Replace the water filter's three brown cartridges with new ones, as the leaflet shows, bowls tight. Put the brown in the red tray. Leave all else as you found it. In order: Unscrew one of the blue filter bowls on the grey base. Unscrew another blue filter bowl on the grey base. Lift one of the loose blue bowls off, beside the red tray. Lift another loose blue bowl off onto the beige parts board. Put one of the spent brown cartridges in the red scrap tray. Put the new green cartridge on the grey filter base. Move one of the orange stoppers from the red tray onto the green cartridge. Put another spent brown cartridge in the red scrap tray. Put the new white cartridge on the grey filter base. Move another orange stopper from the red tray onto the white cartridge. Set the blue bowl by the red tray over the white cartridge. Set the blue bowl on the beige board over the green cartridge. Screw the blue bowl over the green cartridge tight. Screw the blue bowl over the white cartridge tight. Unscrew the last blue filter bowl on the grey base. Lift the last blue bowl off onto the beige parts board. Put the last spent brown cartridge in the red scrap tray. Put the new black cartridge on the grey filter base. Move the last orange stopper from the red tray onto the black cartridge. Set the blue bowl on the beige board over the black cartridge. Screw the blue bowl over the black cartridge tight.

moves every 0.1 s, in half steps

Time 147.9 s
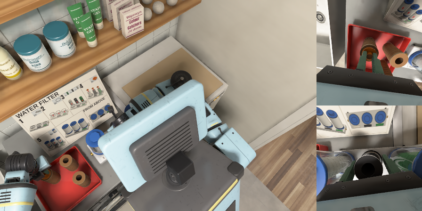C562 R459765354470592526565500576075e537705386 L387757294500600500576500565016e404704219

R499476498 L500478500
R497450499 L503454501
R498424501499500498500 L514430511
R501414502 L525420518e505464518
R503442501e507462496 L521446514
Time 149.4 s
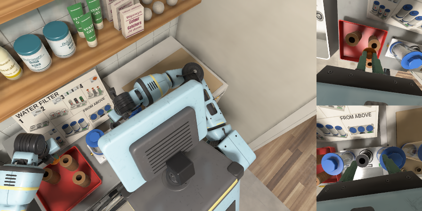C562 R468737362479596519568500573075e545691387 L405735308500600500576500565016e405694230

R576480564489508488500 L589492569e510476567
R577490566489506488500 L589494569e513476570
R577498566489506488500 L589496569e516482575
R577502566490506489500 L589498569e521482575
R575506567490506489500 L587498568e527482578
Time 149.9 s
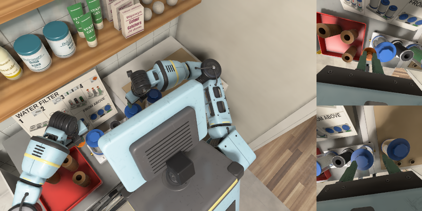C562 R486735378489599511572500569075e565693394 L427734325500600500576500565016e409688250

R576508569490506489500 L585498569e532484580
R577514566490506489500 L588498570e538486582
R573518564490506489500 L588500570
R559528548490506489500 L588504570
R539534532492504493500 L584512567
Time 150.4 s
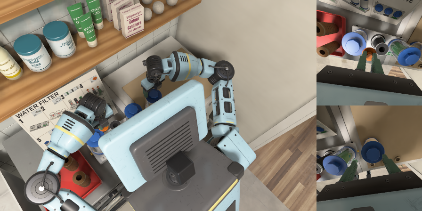C562 R506741395499600501576500565075e582699397 L453735345500600499576500565016e420685273

R518522518495502496500 L566522554e543504561
R505508506 L546532537e530506541
L523522518
L506508504502502499500
hold
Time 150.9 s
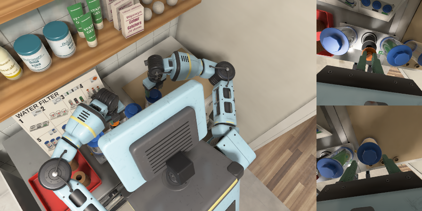C562 R508743397500600500576500565075e584701397 L461739352500600500576500565016e427686283

hold
L500520500
L500540500
L500544500
L500534500
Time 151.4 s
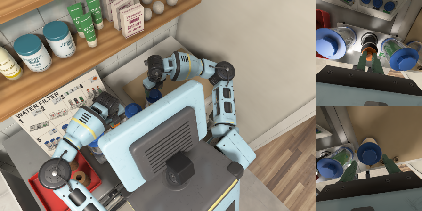C562 R508743397500600500576500565075e584701397 L461747352500600500576500565016e425689284

L500528500
L500524500
L500514500
L500504500
hold
hold
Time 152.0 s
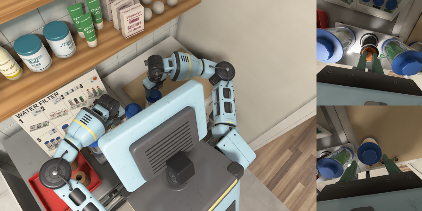C562 R508743397500600500576500565075e584701397 L461751352500600500576500565016e425692284

R500522500
R502542499
R503546501
R501536502
R500520500
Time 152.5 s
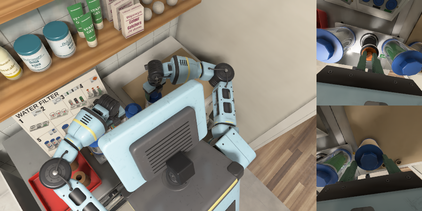C562 R508752397500600500576500565075e585705398 L461751352500600500576500565016e425692284

hold
hold
R500500500500500500460 L500502500500500500540
R500500500500500500460 L500502500500500500540
R500500500500500500460 L500502500500500500540
R500500500500500500460 L500500500500500500536
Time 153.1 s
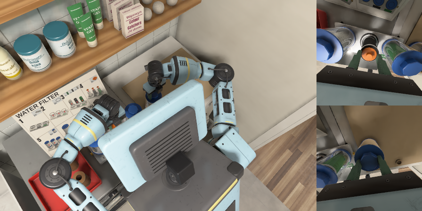C562 R508752396500600500576500565046e585705398 L461751352500600500576500565051e425692284

R500500500500500500490
R500500500500500500490
R500494500500500500490 L500496500
R500470500500498500500e501478497 L499476498
R500440500500496500500 L494456492
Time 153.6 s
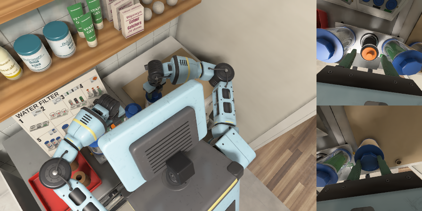C562 R508750397500600500576500565046e585703397 L461749352500600500576500565072e425691284

R500414500500488500500 L475448473
R499396498500478500500 L454452450e469472444
R496388497503476501500 L438460437
R495396496503476501500e487440484 L438470437
R498438496500484500500e491454487 L461486459
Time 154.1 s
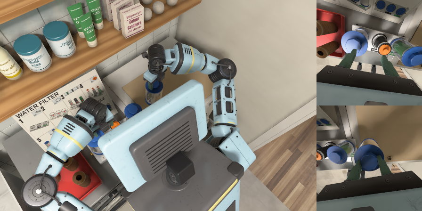C562 R508724396500600500563500578046e582691395 L449737339500600500576500565072e417686269

R500476500 L488494486
hold
hold
hold
hold
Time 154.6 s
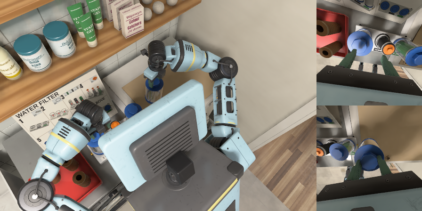C562 R508721396500600500561500579046e581689394 L448737338500600500576500565072e416686267

L499500498
hold
hold
hold
R486456487500488500500e483468489 L471490470
R473418473500474500500e464442478 L443482442
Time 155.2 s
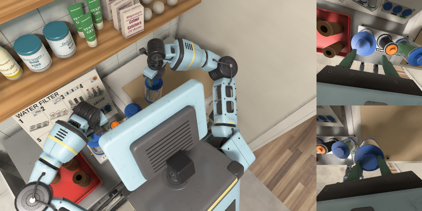C562 R506715395500600500556500583046e580687393 L444735334500600500576500565072e415686265

R455410456500468500500e446442474 L428478427
R439430443500468500500e433456474 L428482427
R431452436500468500500e425466473 L430482430
R427472432500470500500e425474471 L432484434
R422488428500474500500 L432490429
